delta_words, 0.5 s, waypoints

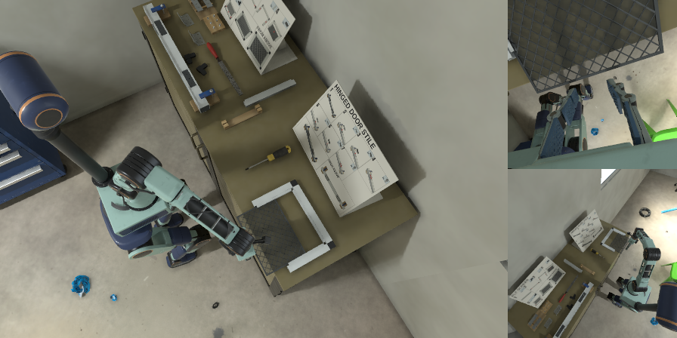R -50 1329 216, 0 99 11, 39 10 -92, 60. Base. Camera 1355, -1 93 37, 100 1 0

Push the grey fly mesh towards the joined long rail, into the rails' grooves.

R right 5 up 4 near 4 tipnear 6 ccw 5 B500500500
